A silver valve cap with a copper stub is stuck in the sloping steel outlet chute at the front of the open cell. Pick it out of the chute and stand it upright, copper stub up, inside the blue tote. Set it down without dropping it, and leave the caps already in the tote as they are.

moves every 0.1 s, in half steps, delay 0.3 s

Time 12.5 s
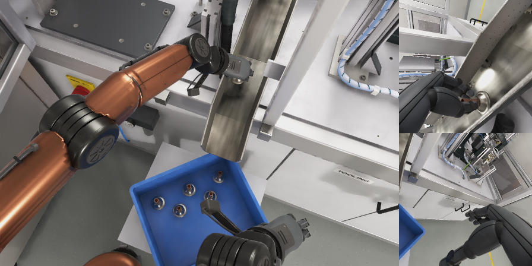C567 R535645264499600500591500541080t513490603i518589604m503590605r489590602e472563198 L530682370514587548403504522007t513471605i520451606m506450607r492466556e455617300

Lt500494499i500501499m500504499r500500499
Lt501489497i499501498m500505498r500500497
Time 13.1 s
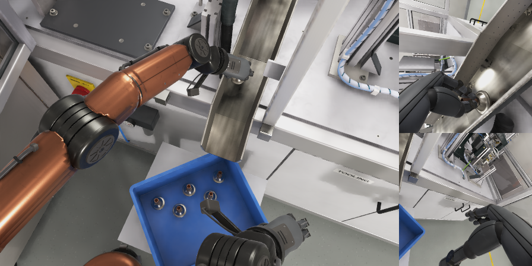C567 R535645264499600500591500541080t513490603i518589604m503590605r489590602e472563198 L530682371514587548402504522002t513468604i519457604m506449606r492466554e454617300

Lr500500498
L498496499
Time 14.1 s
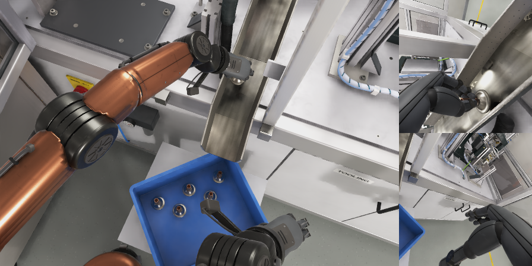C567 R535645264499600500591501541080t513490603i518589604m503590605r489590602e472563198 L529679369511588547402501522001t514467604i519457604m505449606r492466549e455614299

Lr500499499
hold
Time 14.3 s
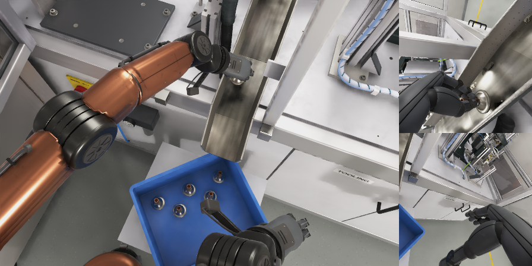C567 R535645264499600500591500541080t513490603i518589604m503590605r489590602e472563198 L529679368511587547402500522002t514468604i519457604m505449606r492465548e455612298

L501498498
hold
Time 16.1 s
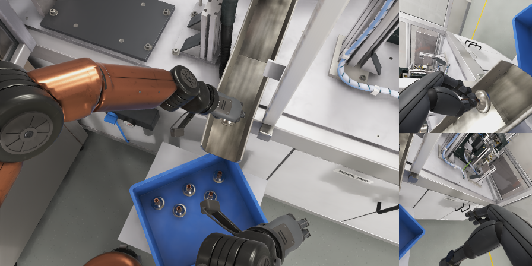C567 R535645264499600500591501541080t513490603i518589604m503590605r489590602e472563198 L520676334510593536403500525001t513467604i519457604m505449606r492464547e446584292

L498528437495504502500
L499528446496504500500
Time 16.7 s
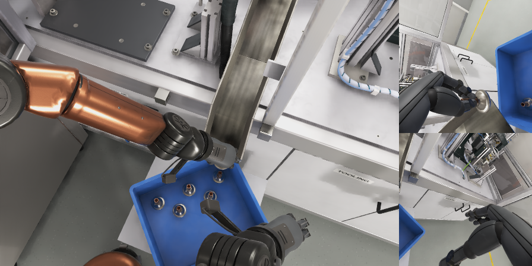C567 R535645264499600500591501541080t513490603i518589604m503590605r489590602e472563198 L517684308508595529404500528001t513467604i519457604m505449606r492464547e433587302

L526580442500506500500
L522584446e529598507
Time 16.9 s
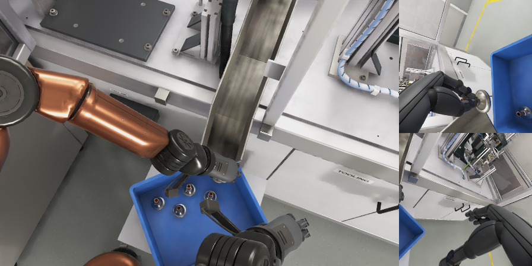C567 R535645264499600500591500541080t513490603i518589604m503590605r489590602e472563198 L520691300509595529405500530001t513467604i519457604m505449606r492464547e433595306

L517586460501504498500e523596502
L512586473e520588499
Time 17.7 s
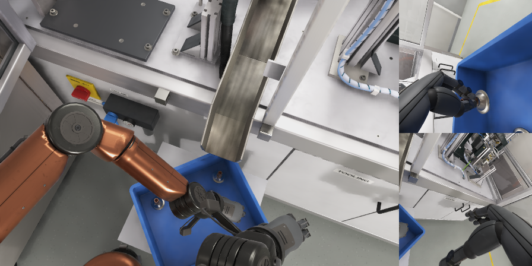C567 R535645264499600500591500541080t513490603i518589604m503590605r489590602e472564197 L527729285510595528406500534001t513467604i519458604m506449606r492464547e443635307

L498530499e499528491
L500512500e500512496
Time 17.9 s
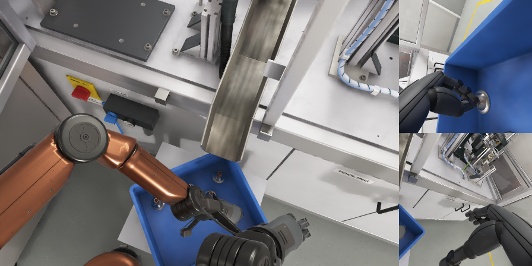C567 R535645264499600500591500541080t513490603i518589604m503590605r489590602e472564197 L527738285510595528406500534001t513467604i519458604m506449606r492464547e444643306

Le503502499
hold
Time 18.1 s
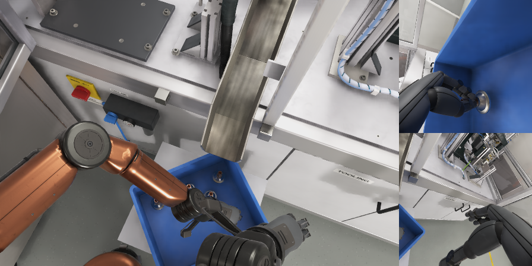C567 R535645264499600500591500541080t513490603i518589604m503590605r489590602e472563197 L527743284511595528406500535001t513467604i519458604m506449606r492464547e444649304

hold
L498500499
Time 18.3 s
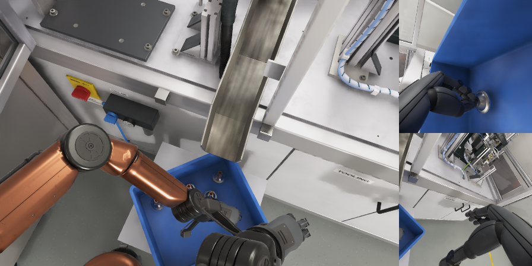C567 R535645264499600500591500541080t513490603i518589604m503590605r489590602e472563198 L527744284511595528406500535001t513467604i519458604m506449606r492464547e444650303

L498504499
L500508500
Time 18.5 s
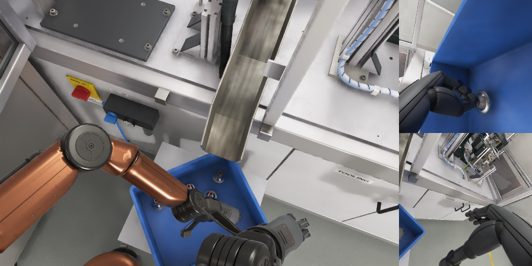C567 R535645264499600500591501541080t513490603i518589604m503590605r489590602e472563198 L527744284511595528406500535001t513467604i519458604m506449606r492464547e444650304

L500510500
L500508500
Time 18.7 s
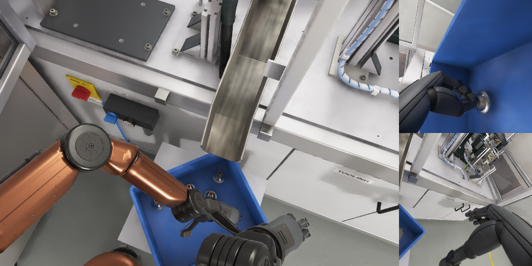C567 R535645264499600500591500541080t513490603i518589604m503590605r489590602e472563197 L526744284511595528406500535001t513467604i519458604m506449606r492464547e444650304

L500506500t499492497
L500506500
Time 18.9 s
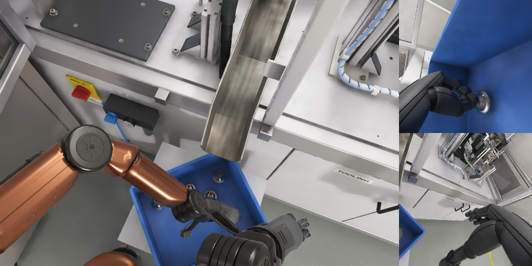C567 R535645264499600500591500541080t513490603i518589604m503590605r489590602e472563197 L527746284511595528406500535001t513467604i519458604m506449606r492464547e444651303

L498506499
L498506499
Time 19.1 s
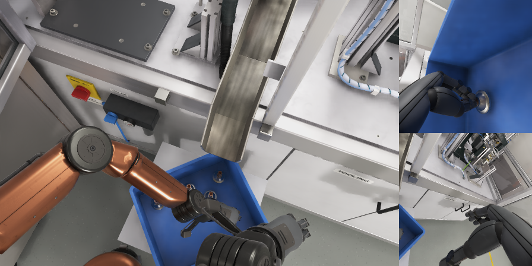C567 R535645264499600500591500541080t513490603i518589604m503590605r489590602e472563197 L527747285511595528406500535001t513467604i519458604m506449606r492464547e444652303

L500504500
L500498500
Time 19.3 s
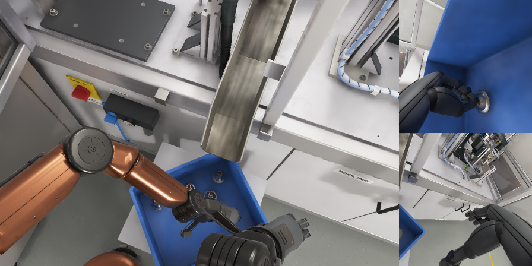C567 R535645264499600500591500541080t513490603i518589604m503590605r489590602e472563197 L527747284511595528406500535001t513467604i519458604m506449605r492464547e444652302

hold
hold
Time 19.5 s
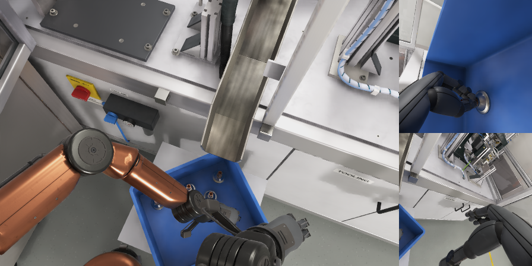C567 R535645264499600500591500541080t513490603i518589604m503590605r489590602e472563197 L527748284511595528406500535001t513467604i519458604m506450605r492464547e444653302

hold
hold
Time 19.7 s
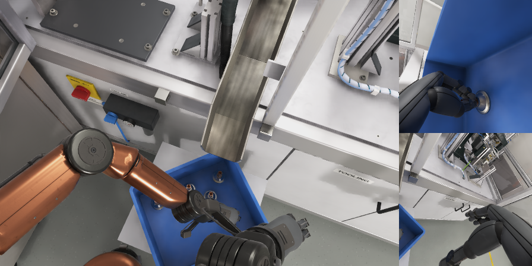C567 R535645264499600500591500541080t513490603i518589604m503590605r489590602e472563197 L527748284511595528406500535001t513468604i519458604m506450605r492464547e444653302

hold
Lt499494498m499506497
Lt500498499m500502499
Lt500501500i500499500m500499500
Lt500503500i500497500m500497500
Lt500505500i500494500m500495500
Lt499515500i500485501m500487500r500501503
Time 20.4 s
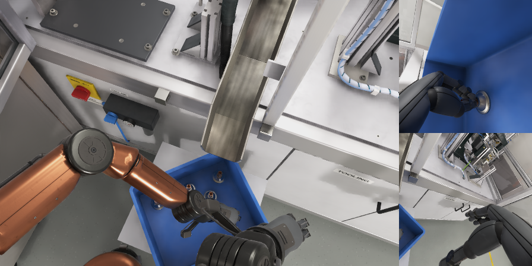C567 R535645264499600500591500541080t513490603i518589604m503590605r489590602e472563197 L527748284511595528406500535002t513468604i519458604m506449605r492464547e444653302

Lt499513500i501485501m500491500r500501504
Lt500509500i501488501m500495500r500500505
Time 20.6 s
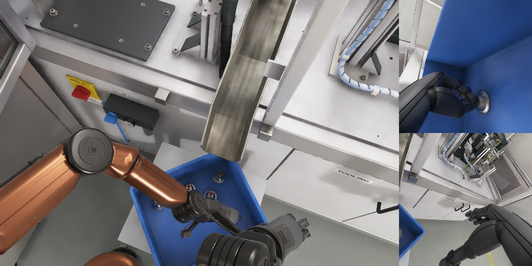C567 R535645264499600500591500541080t513490603i518589604m503590605r489590602e472563197 L527748284511595528406500535005t513470604i519456604m506447605r492464547e444653302

Lt500503500r500501505
Lm500501500r500501504
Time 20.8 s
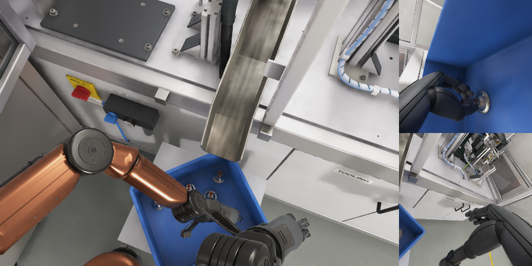C567 R535645264499600500591500541080t513490603i518589604m503590605r489590602e472563197 L527748284511595528406500535020t513477604i519448605m506440606r492465548e444653302

L500498500i500499500r500501503
L500482500
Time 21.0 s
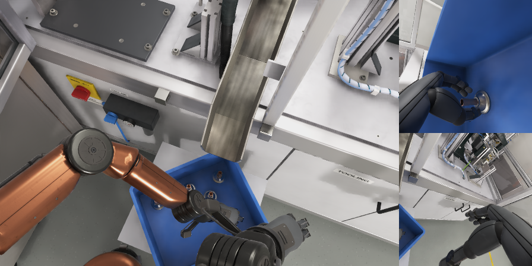C567 R535645264499600500591500541080t513490603i518589604m503590605r489590602e472563197 L527748284511595528406500535030t513482604i520441605m506438605r492465551e444653302

L499458497r500500501
L498434495
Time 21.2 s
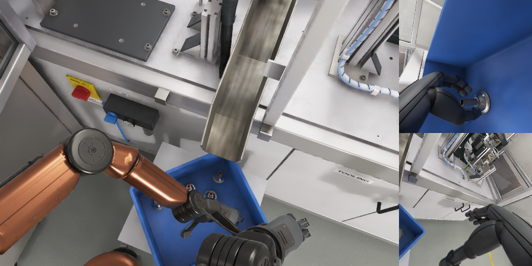C567 R535645264499600500591500541080t513490603i518589604m503590605r489590602e472563197 L527748284511595528406500535031t513483604i520440605m506438605r492466554e444653302

L498416493e494432521
L498408489e493428519
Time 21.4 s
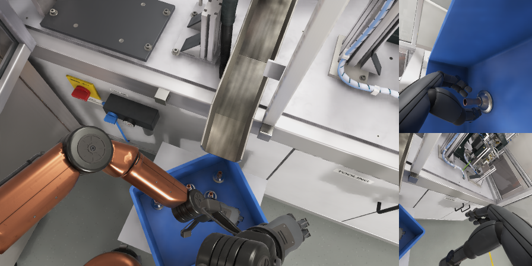C567 R535645264499600500591501541080t513490603i518589604m503590605r489590602e472563197 L527745285511595528406500535031t513483604i520439605m506439605r492466555e444651303

L495404485
L495404485
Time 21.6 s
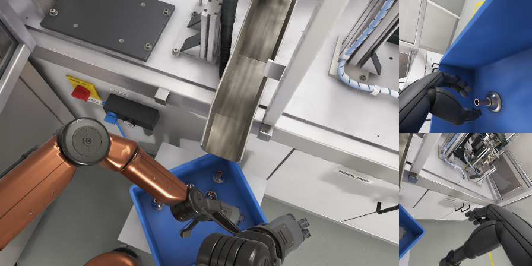C567 R535645264499600500591501541080t513490603i518589604m503590605r489590602e472563197 L526737284511595528406500535031t513483604i520439605m506439605r492466555e444645305

L497408486e494420504
L495422490
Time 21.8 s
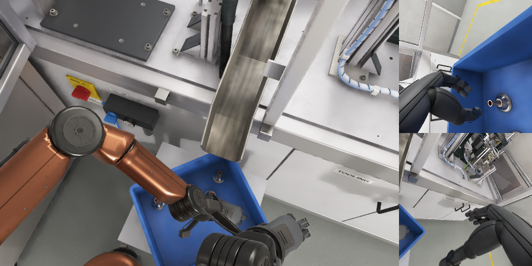C567 R535645264499600500591501541080t513490603i518589604m503590605r489590602e472564197 L526727283511595528406500535031t513483604i520439605m506439605r492466555e443638307

L497440492
L498466493
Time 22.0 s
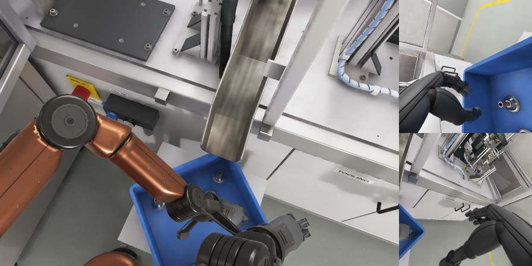C567 R535645264499600500591501541080t513490603i518589604m503590605r489590602e472564197 L525716281511595528406500535031t513483604i520439605m506439605r492466555e443628308

hold
hold
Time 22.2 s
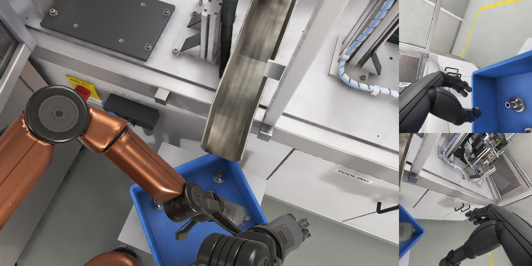C567 R535645264499600500591500541080t513490603i518589604m503590605r489590602e472563198 L525708280511595528406500535031t513483604i520439605m506439605r492466555e442620308

hold
hold
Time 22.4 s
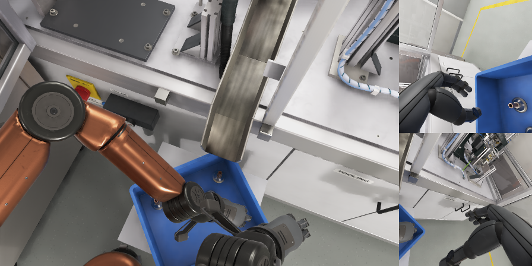C567 R535645264499600500591500541080t513490603i518589604m503590605r489590602e472563198 L525705280511595528406500535031t513483604i520439605m506439605r492466555e442616308

hold
L499500502
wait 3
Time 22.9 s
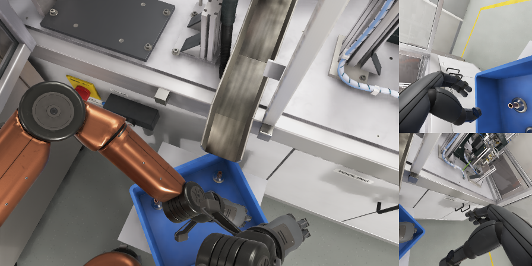C567 R535645264499600500591500541080t513490603i518589604m503590605r489590602e472563198 L525705280510595528406500535031t513483604i520439605m506439605r492466555e442616308

hold
hold
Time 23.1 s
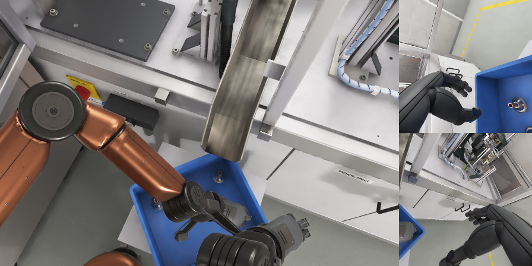C567 R535645264499600500591500541080t513490603i518589604m503590605r489590602e472563198 L525706280510595528406500535031t513483604i520439605m506439605r492466555e442616308

hold
hold
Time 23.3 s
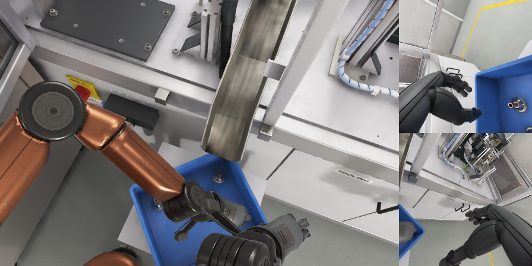C567 R535645264499600500591500541080t513490603i518589604m503590605r489590602e472563198 L525706280510595528406500535031t513483604i520439605m506439605r492466555e442616308

hold
hold
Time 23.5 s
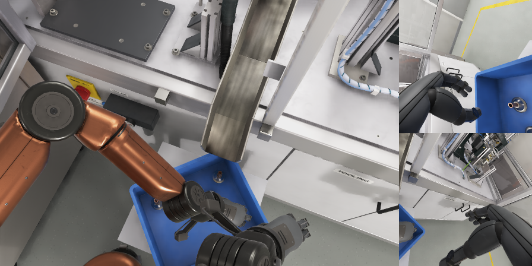C567 R535645264499600500591500541080t513490603i518589604m503590605r489590602e472563198 L525706280510595528406500535031t513483604i520439605m506439605r492466555e442616308

hold
hold
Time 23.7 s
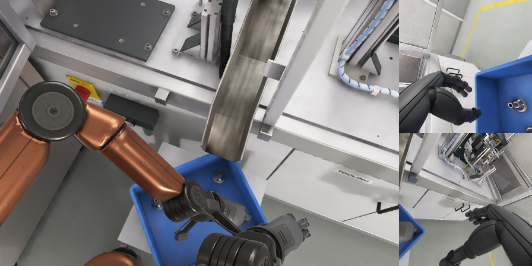C567 R535645264499600500591500541080t513490603i518589604m503590605r489590602e472563198 L525706280510595528406500535031t513483604i520439605m506439605r492466555e442616308

done
